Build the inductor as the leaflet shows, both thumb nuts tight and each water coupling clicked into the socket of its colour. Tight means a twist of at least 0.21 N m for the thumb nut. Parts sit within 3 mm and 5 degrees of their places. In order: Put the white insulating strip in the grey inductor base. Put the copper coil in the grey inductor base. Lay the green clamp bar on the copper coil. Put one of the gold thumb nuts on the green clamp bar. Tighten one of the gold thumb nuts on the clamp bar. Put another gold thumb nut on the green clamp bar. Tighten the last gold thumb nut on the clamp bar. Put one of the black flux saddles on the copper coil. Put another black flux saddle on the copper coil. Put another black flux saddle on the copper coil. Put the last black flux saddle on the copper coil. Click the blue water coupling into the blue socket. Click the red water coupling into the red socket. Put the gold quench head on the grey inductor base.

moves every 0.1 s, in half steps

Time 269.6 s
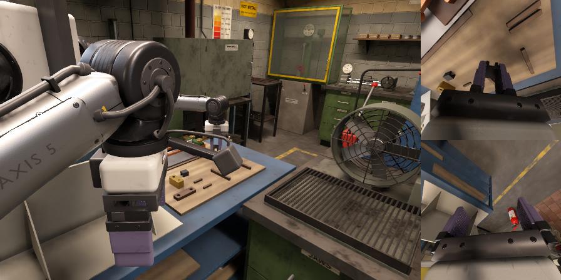C521 R479553314501600500505500400094e430535254 L506603496500600500600500499021e433560530

L478466504500512500500
L472480506500516500500
L464490508500522502500
L456496509500526502500
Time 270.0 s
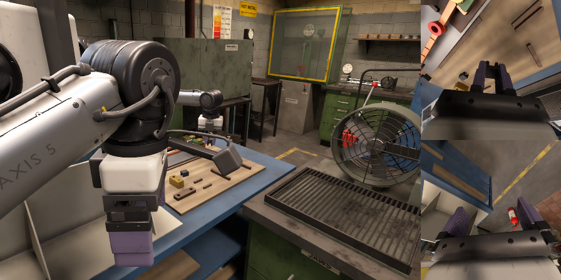C521 R479553314501600500505500400094e430535254 L499599497500600500599500484021e428556535

L450498509498530500500
L446496509498532500500
L444498509500532500500
L446498509500532500500
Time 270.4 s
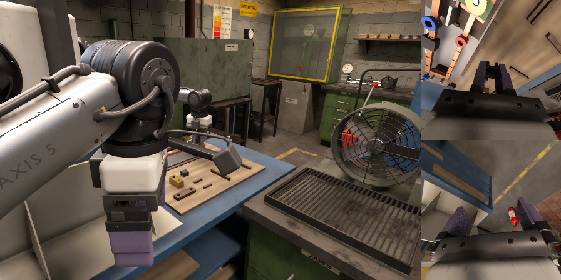C521 R479553314501600500505500400094e430535254 L488598500500600500592500461021e419550541

L448498509500532500500
L448496509500530502500
L450498509500530502500
L454498509500528500500
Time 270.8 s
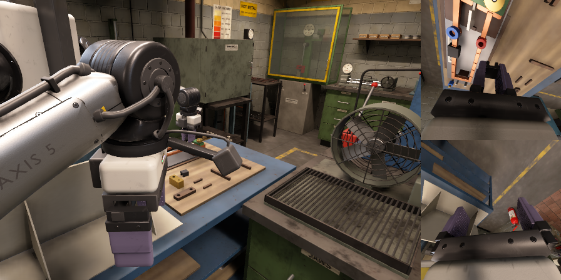C521 R479553314501600500505500400094e430535254 L477598502500600500581500441021e410541546

L460498510500524500500
L466502508498520500500
L474506506498516500500
L480514506500510500500
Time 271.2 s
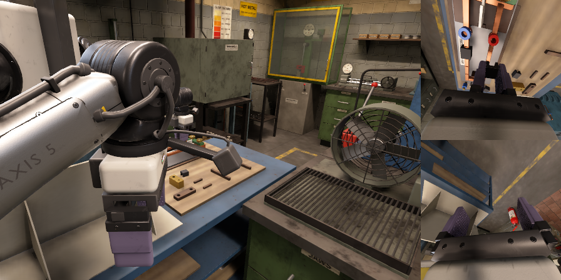C521 R479553314501600500505500400094e430535254 L470599503500600499571500430021e405534549

L486522504500506500500
L494526500
L500526500
L502520500
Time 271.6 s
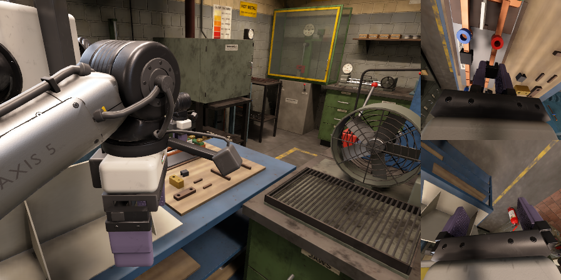C521 R479553314501600500505500400094e430535254 L469604504500600499570500429021e404535549

L502512500
hold
L500502500
hold
hold
